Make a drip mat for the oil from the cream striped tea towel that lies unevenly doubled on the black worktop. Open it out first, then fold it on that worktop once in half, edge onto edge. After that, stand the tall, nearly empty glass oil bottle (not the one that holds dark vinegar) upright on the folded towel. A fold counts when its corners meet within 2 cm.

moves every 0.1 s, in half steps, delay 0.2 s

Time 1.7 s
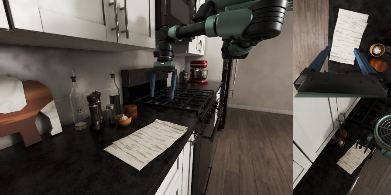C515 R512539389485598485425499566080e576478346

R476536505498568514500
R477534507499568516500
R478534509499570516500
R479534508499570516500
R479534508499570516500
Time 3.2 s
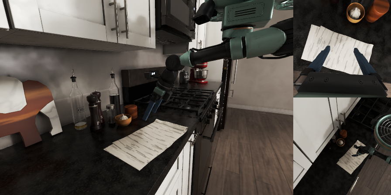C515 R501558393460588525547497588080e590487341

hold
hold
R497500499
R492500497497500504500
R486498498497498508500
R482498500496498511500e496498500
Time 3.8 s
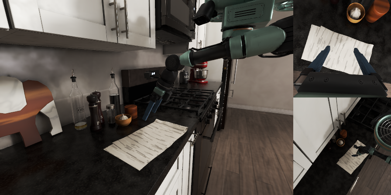C515 R500558393460588524547498588080e590486342

R478496500494498514500e495490503
R473494500495498516500e494488501
R470490504495500518500e493492504
R465484511495502521500e487490502
R467482519495504522500e488492504
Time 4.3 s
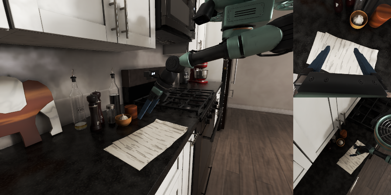C515 R494556393449584520546507589080e589485342

R469478527497506526500e488488504
R471476537500510527500e488490504
R475470548503514528500e485488505
R483470560504518527500e485490505
R494470570506524526500e488486504
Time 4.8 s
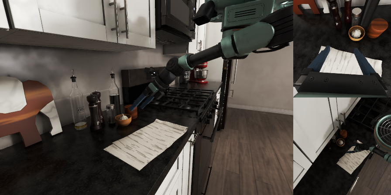C515 R485551400432570522548520585080e585481343

R504472576509528522500e488484504
R511472577512528519500e488486504
R515474571514528515500e489496505
R516476559517526512500e495498503
R513478545519522506500e498504501
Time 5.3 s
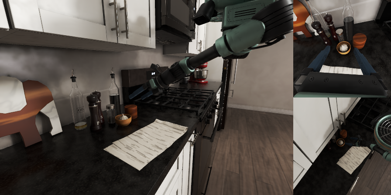C515 R485543420427552544562525574080e581478344

R512482530518520500500e504508498
R513492518516518496500e509508496
R518506509511516490500
R521520501505514484500
R522528491502512481500e507514496
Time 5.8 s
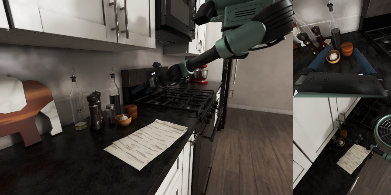C515 R489539429437543565575516564080e581478344

R522538482496510479500e507518496
R522548471489506479500e507512496
R520552463486502476500e504508498
R517554454484498477500e504504498
R514554446482494478500e504504498
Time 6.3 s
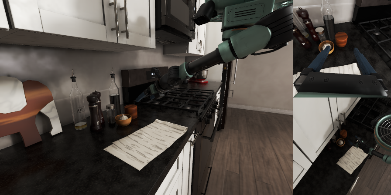C515 R496549425452556568582502557080e583482343

R512552443480490478500e504504498
R507548443479488481500e503504501
R505542442479486484500e500504500
R503534443479486486500e500500500
R502530445483486488500e500498500
